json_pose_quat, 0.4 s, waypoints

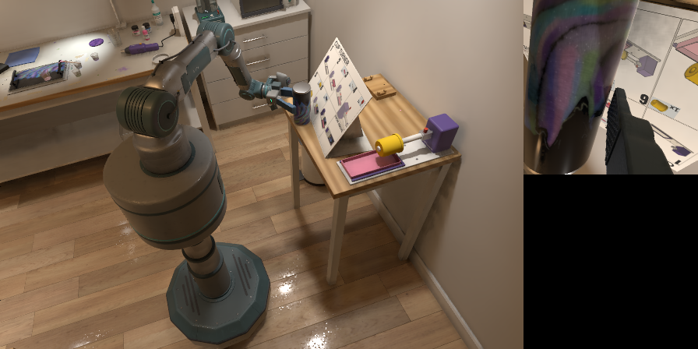R 619 291 944, 79 -62 0, 62 79 0, 90. Base. Camera 124 -820 1843, 15 64 -75, 94 -34 -10
{"arm": {"position": [0.619, 0.291, 0.944], "rotation": [0.668, 0.232, 0.668, -0.230], "gripper": 0.090}, "base": [0.000, 0.000, 0.000]}

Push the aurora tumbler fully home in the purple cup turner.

{"arm": {"position": [0.624, 0.281, 0.944], "rotation": [0.668, 0.231, 0.668, -0.230]}}
